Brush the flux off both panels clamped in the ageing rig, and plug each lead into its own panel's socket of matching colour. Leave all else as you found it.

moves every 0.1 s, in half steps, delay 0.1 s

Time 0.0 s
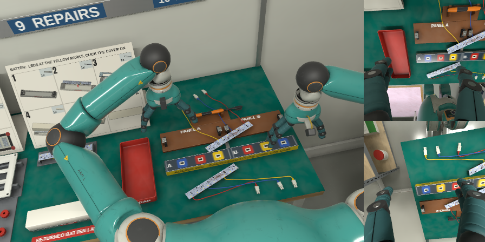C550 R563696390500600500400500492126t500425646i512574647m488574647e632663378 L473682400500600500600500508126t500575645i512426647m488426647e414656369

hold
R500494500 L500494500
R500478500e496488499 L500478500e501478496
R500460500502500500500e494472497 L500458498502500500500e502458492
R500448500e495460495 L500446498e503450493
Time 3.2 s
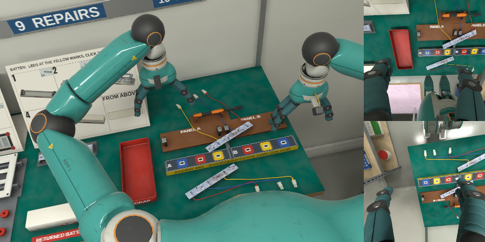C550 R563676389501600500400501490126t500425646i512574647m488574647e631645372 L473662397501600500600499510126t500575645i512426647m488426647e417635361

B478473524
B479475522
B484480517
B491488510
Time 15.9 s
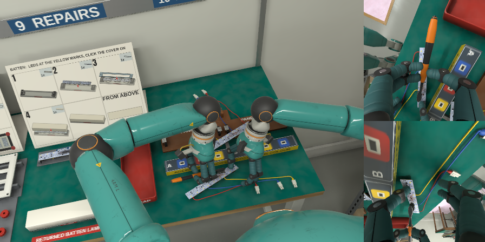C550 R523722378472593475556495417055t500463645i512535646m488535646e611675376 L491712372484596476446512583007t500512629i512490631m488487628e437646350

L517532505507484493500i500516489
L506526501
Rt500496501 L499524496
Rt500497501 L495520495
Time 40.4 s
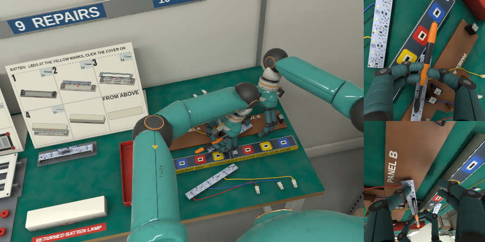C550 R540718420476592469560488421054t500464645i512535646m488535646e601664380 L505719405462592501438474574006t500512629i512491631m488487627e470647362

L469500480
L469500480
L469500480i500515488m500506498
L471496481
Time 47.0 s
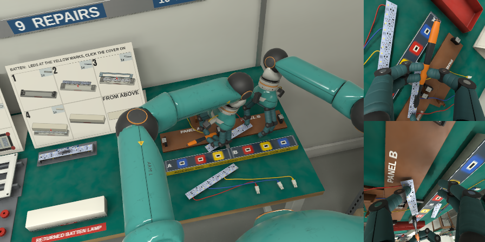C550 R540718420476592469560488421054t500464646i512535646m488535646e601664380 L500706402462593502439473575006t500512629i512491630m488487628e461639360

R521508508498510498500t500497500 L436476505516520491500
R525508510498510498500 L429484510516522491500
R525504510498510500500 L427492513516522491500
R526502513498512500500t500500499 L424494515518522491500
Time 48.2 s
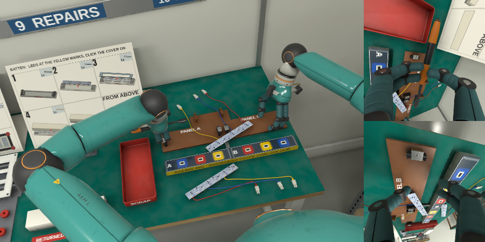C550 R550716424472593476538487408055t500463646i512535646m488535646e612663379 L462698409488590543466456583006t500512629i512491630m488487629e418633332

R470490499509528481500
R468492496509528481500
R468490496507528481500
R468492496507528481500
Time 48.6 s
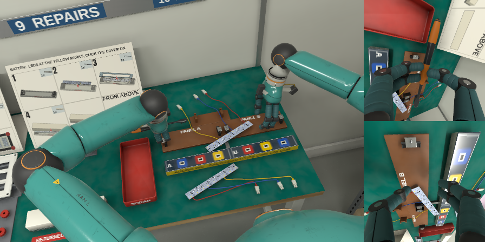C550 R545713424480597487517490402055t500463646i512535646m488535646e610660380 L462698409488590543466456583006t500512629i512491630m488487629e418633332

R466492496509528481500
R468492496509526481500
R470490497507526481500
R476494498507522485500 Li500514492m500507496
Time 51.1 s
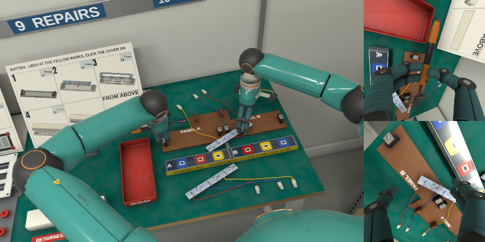C550 R534712426501600500454500411106t500437646i512561647m488561647e594657382 L462698409488590543466456583006t500512629i512491630m488487628e418633332

R500498500500584500500t500506500i500488500m500488500
R500500500500584500500t500507500i500488497m500488497
R500500500500584500500t500508500i500488494m500488494
R500500500500584500500t500508500i500487488m500487488
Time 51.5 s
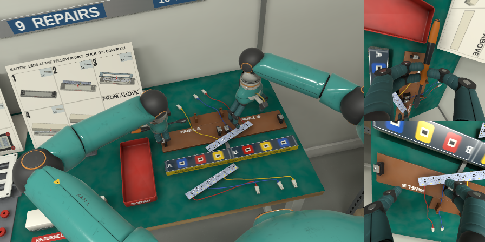C550 R534712426500600499410500457085t500445646i512547646m488547646e594658382 L462698409488590543466456583006t500512629i512491630m488487628e418633332

R500500500500584500500t500508499i500487487m500487487
R500500500500584500500t500509495i500489490m500489490e502502500
R500502498500584500500t500509492i500496495m500496495
R500500500500584500500t500510488i500498498m500498498
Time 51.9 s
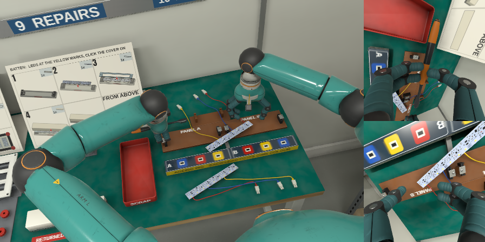C550 R534712426500600499402500520058t500455644i512530633m488530633e594659382 L462698409488590543466456583006t500512629i512491630m488487628e418633332

R500502500500574500500t500512488i500497499m500497499
R500508500500550500500t500510492
R500514500500532500500t500506498i500499499m500499499
R500518500500530500500t500500503i500495498m500495498
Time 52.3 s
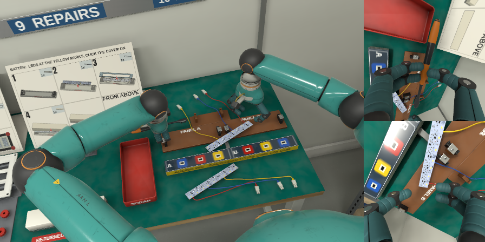C550 R534713426500600499425500566041t500469631i512527631m488527631e594661381 L462698409488590543466456583006t500512629i512491630m488487628e418633332

R500520500500530500500t500496501i500499500m500499500
R500516500502524500500t500501498i500500501m500500501
R500508500502516500500t500502497i500498500m500498500
R500504500t500499498i500501501m500501501
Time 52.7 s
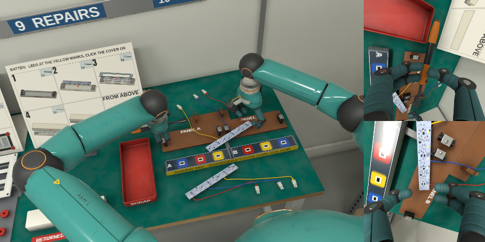C550 R534717426500600500441500581039t500469632i512525630m488525630e594664381 L462698409488590543466456583006t500512629i512491630m488487628e418633332

R500502500t500502499 Li500513492m500508495
hold
Ri500501500m500501500
R500502500
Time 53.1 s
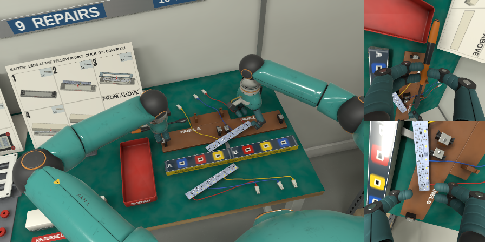C550 R534717427499600500444500583038t500471629i512526631m488526631e594664381 L462698409488590543466456583006t500512629i512491630m488487628e418633332

R500510500
R500518500
R500522500
R500522498
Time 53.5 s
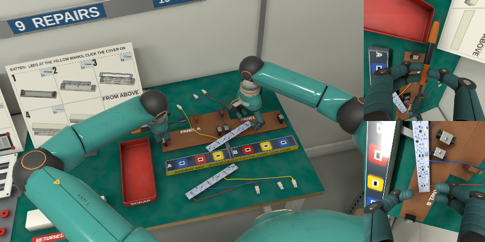C550 R534719427499600500444500583037t500472629i512526631m488526631e593665380 L462698409488590543466456583006t500512629i512491630m488487628e418633332

R500522498
R500520500
R500516500
R500510500
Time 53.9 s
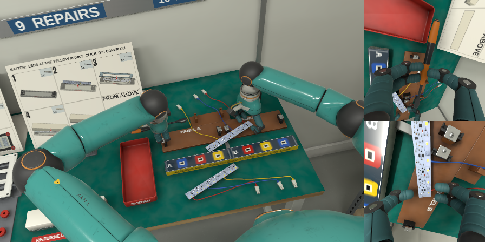C550 R534724426499600500444500583037t500472629i512526631m488526631e593667380 L462698409488590543466456583006t500512629i512491630m488487628e418633332

hold
R500502500
hold
hold
Rt500505500i500495500m500495500
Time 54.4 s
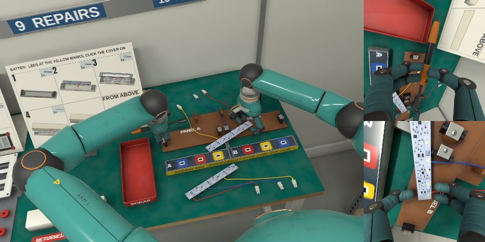C550 R534725426499600500444500583037t500472629i512526631m488526631e593668379 L462698409488590543466456583006t500512629i512491630m488487628e418633332

hold
Ri500495500m500495500
Rt500503500i500495500m500495500
Ri500495500m500495500
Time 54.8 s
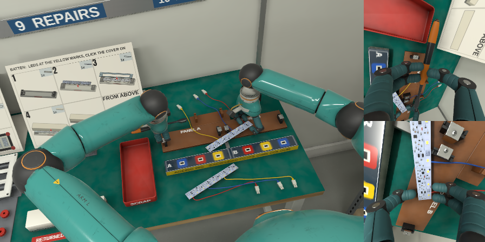C550 R534725426499600500444500583028t500477629i512521631m488521631e593668379 L462698409488590543466456583006t500512629i512491630m488487628e418633332

Rt500502500i500495500m500495500
Rt500503500i500495500m500495500
Rt500499500i500499500m500495500
Rt500501499i500499499m500499499
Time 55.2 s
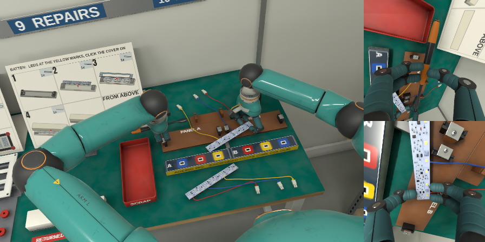C550 R534725426499600500444499583022t500478630i512517631m488517631e593668379 L462698409488590543466456583006t500512629i512491630m488487628e418633332

Rt500503498i500498499m500499499
Rt500506497i500496498m500498498
hold
Rt500506498i500495498m500496498
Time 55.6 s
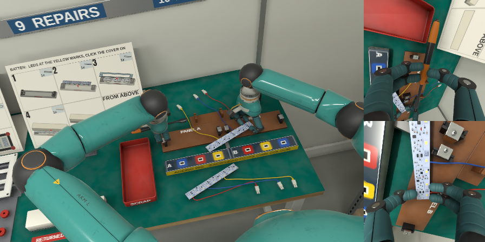C550 R534725426499600500444500583019t500479629i512516630m488516630e593668379 L462698409488590543466456583006t500512629i512491630m488487628e418633332

Rt500503499i500497499m500497499
Rt500502500 Li500513493
R502498500i500498500m500498500
R504496503
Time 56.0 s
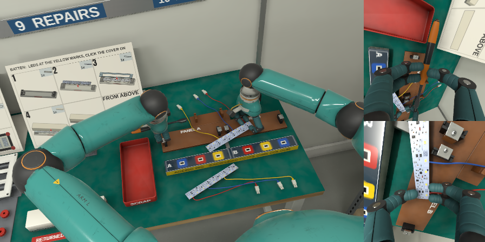C550 R534725426499600500444500583018t500480629i512515630m488515630e593668379 L462698409488590543466456583006t500512629i512491630m488487628e418633332

R513496506
R523496510
R528498513
R532498514
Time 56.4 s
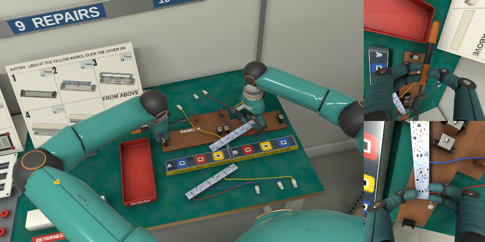C550 R538724428499600500443500582018t500480630i512515631m488515630e595668380 L462698409488590543466456583006t500512629i512491630m488487628e418633332

R532500514t500504498i500497499m500497499e518490501
R530502513e516490501
R524504512e510496502
R517510507e506504501
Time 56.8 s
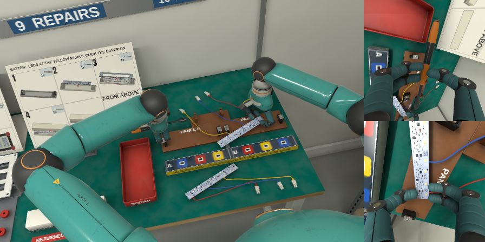C550 R545724431499600500444500583018t500480630i512515630m488514630e599666380 L462698409488590543466456583006t500512629i512491630m488487628e418632332

R509502506e504502501
Re502500502
hold
hold
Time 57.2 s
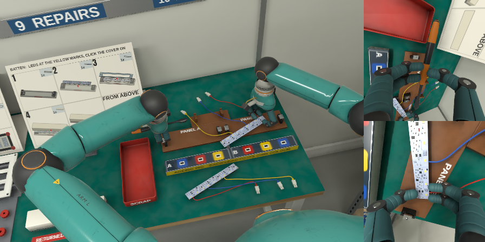C550 R546725432499600500444500583018t500480629i512515630m488514630e600666380 L462698409488590543466456583006t500512629i512491630m488487628e418633332

hold
Rt500501500i500499500m500499500
Rt500499500i500501500m500501500
Rt500498500i500502500m500502500
Rt500496500i500504500m500503500
Rt500495500i500505500m500505500
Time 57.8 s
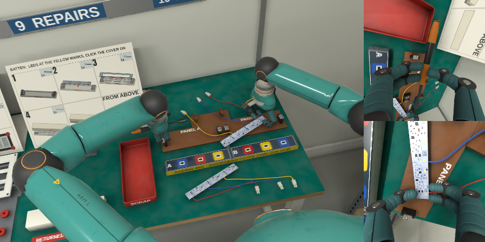C550 R546725432500600500444500583020t500479629i512516631m488515630e600666380 L462698409488590543466456583006t500512629i512491630m488487628e418633332

Rt500491501i500510500m500510500
Rt500495500
Rt500498500
hold
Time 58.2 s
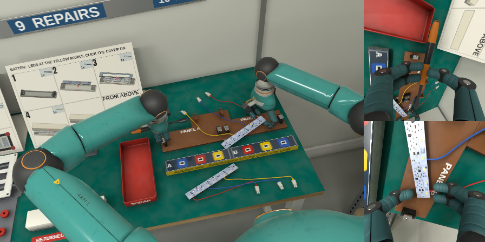C550 R546725432500600500444500583036t500471630i512525631m488524630e600666380 L462698409488590543466456583006t500512629i512491630m488487628e418633332

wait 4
R500498498
R500492498
R500484500
R496476499
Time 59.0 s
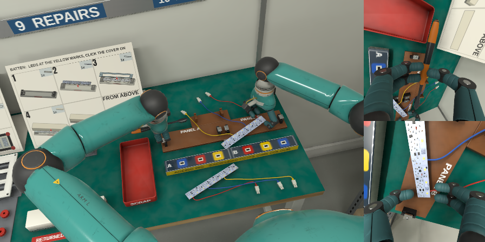C550 R546724432499600500443500582037t500472630i512526631m488526630e601666380 L462698409488590543466456583006t500512629i512491630m488487628e418633332

R491472494
R480478484
R468488476498500500500
R461496471
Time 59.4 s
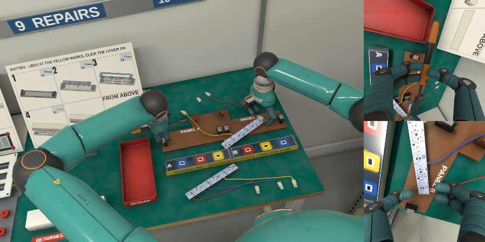C550 R544719430499600500444499583037t500472630i512526631m488526630e601664380 L462698409488590543466456583006t500512629i512491630m488487628e418633332

R459498470
R468500476
R477498482
R488498490
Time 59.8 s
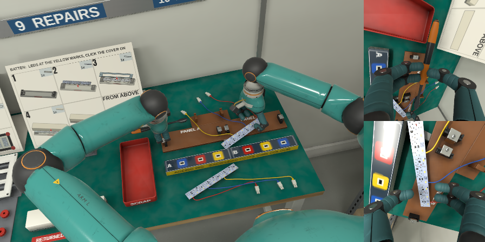C550 R536719424500600500444500583037t500472630i512526631m488526630e596665380 L462698409488590543466456583006t500512629i512491630m488487628e418633332

hold
hold
R498508498500498498500t500501500
R496516497500494498500
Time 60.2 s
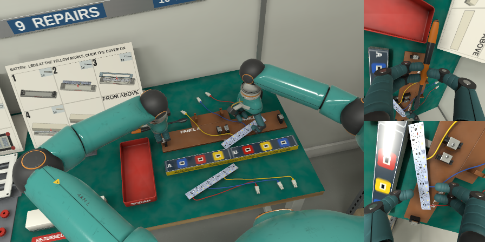C550 R534718423500600499444500583037t500472630i512526631m488526630e596665380 L462698409488590543466456583006t500512629i512491630m488487628e418633332

R498520498500492500500
R500520498500494500500
R500520498
R500518498
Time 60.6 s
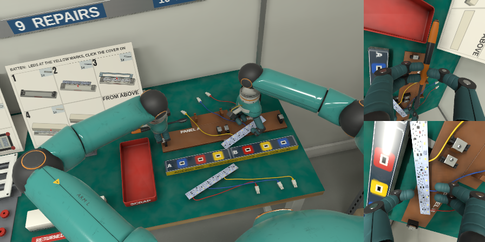C550 R534722422500600500440501580036t500473630i512526631m488526630e595667380 L462698409488590543466456583006t500512629i512491630m488487628e418633332

R500514500
R500508500
R500504500
hold
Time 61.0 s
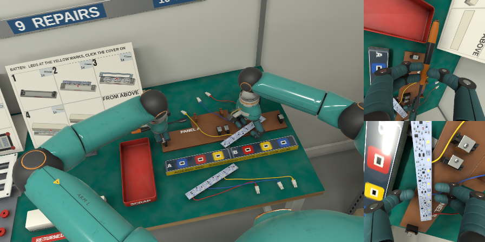C550 R534725422501600500440501580036t500473630i512526631m488526630e595669379 L462698409488590543466456583006t500512629i512491630m488487628e418633332

hold
hold
Rt500505500i500495500m500495500
hold
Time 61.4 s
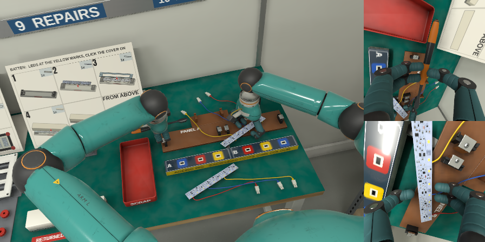C550 R534725422501600500440501580036t500473630i512526631m488526630e595669379 L462698409488590543466456583006t500512629i512491630m488487628e418633332

Ri500495500
Rt500503500i500495500m500495500
Ri500495500m500495500
Rt500502500i500495500
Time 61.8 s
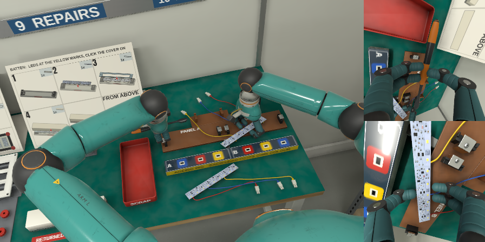C550 R534725422501600500440501580026t500478630i512521631m488521630e595669379 L462698409488590543466456583006t500512629i512491630m488487628e418633332

Rt500497500i500495500m500495500
Ri500495500m500495500
Ri500501500m500495500
Ri500502500m500495500
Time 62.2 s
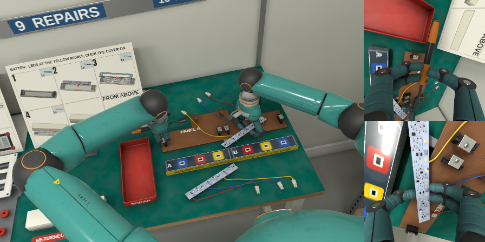C550 R534725422501600500440501580023t500476630i512516631m488516631e595669379 L462698409488590543466456583006t500512629i512491630m488487628e418633332

Rm500495500
Rm500494500
hold
Rm500494499
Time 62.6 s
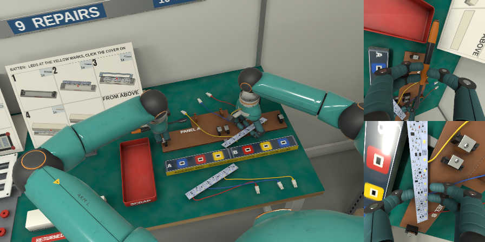C550 R534725422501600500440501580024t500475630i512518631m488513632e595669379 L462698409488590543466456583006t500512629i512491630m488487628e418633332

Rt500505499i500499499m500498498
Rt500507498i500497499m500496497
Rt500509497i500496498m500495496
Rt500508497i500496498
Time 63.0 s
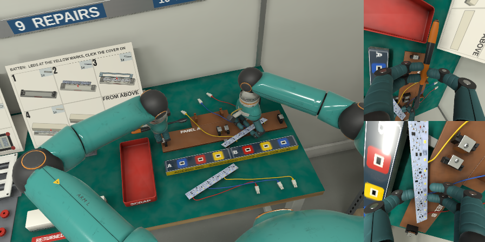C550 R534725422501600500440501580022t500476630i512517630m488512632e595669379 L462698409488590543466456583006t500512629i512491630m488487628e418633332

Ri500497499m500493497
Rt500504499i500499500m500494497
hold
R500502500
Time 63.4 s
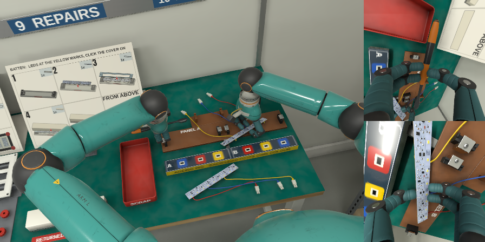C550 R534725422501600500440500580018t500479629i512515630m488512631e595669379 L462698409488590543466456583006t500512629i512491630m488487628e418633332

R500496500
R498488500
R498476502
R498466500
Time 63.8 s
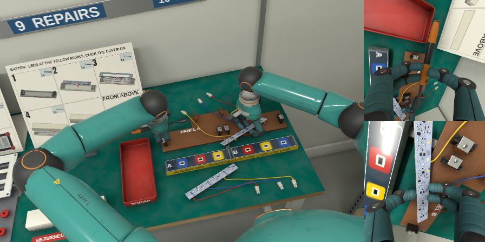C550 R534724422501600500440501580018t500479629i512515630m488512631e595668379 L462698409488590543466456583006t500512629i512491630m488487628e418633332

R496456499
R494450499
R494444499
R494440497
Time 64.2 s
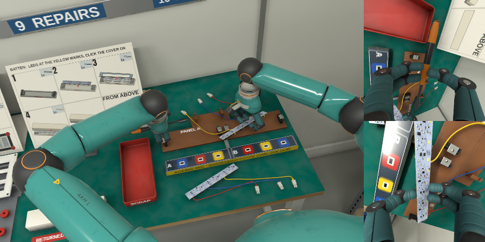C550 R533715422500600500440500580018t500479629i512515630m488512631e595664380 L462698409488590543466456583006t500512629i512491630m488487628e418633332

R494436497
R495434495e497460508
R495432495e501448508
R496432497e501444508
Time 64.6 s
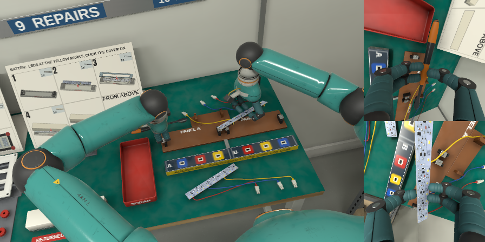C550 R532701421500600500440500580018t500479629i512515630m488512631e594657382 L462698409488590543466456583006t500512629i512491630m488487628e418633332

R496434497e499442506
R496434497e498442502
R496432497e496440499
R496432497e494442497
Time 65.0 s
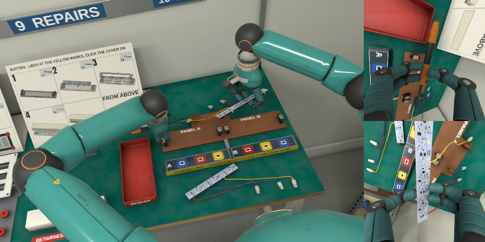C550 R531686420500600500440500580018t500479629i512515630m488512631e593644383 L462698409488590543466456583006t500512629i512491630m488487628e418633332

R496432497e492442497
R496432497e491442494
R499434496e494442491
R498440498e494446489
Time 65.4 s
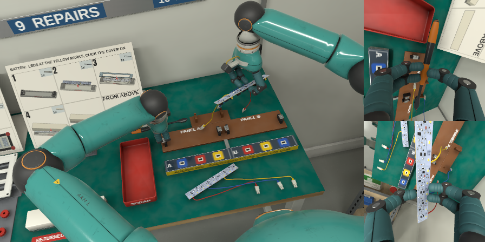C550 R530671420501600500440501580018t500479629i512515630m488512631e592631383 L462698409488590543466456583006t500512629i512491630m488487628e418633332

R498456498
R498474500
R498486500
hold
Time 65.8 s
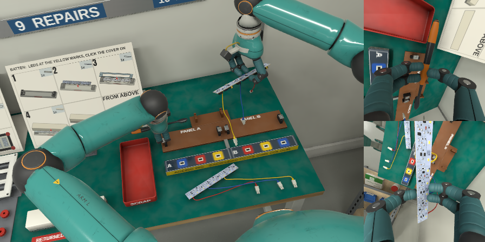C550 R530660419500600500440500580018t500479629i512515630m488512631e590623381 L462698409488590543466456583006t500512629i512491630m488487628e418633332

hold
hold
hold
hold
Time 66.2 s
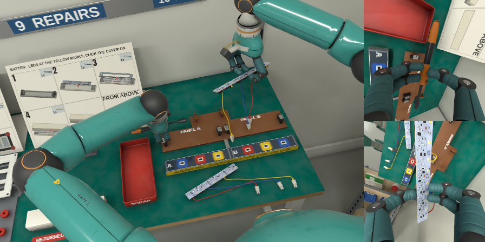C550 R530660419501600500440501580018t500479629i512515630m488512631e590622381 L462698409488590543466456583006t500512629i512491630m488487628e418633332

hold
hold
hold
hold
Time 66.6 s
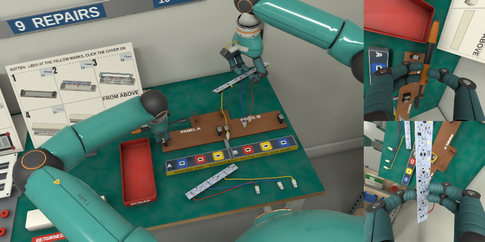C550 R530660419501600500440501580018t500479629i512515630m488512631e590622381 L462698409488590543466456583006t500512629i512491630m488487628e418633332

Rt500505498i500496498m500494497
hold
hold
hold
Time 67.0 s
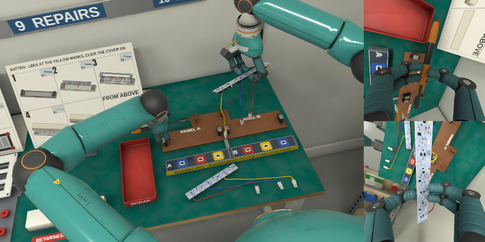C550 R530660419501600500440501580017t500479629i512515630m488512631e590623381 L462698409488590543466456583006t500512629i512491630m488487628e418633332

hold
hold
hold
hold
